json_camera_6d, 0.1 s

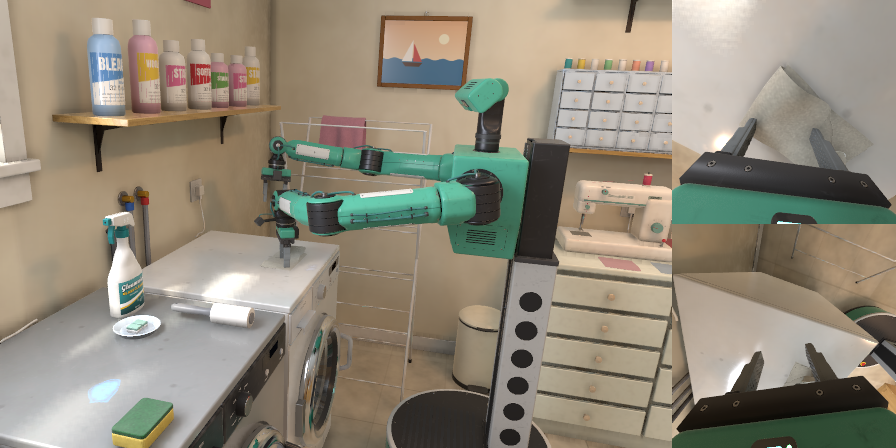R -242 -97 1955, -9 99 10, 96 5 27, 62. L -176 121 1709, -4 96 28, -25 -28 93, 79. Camera 603, 4 -96 -27
{"right": {"position": [-0.242, -0.097, 1.955], "rotation": [-0.261, -0.123, 0.957, 0.961, 0.054, 0.269], "gripper": 0.062}, "left": {"position": [-0.176, 0.121, 1.709], "rotation": [-0.968, 0.031, -0.251, -0.249, -0.283, 0.926], "gripper": 0.079}}

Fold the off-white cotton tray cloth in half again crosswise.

{"right": {"position": [-0.242, -0.097, 1.955], "rotation": [-0.261, -0.123, 0.957, 0.961, 0.054, 0.270], "gripper": 0.062}, "left": {"position": [-0.178, 0.121, 1.718], "rotation": [-0.968, 0.027, -0.251, -0.247, -0.297, 0.922], "gripper": 0.094}}
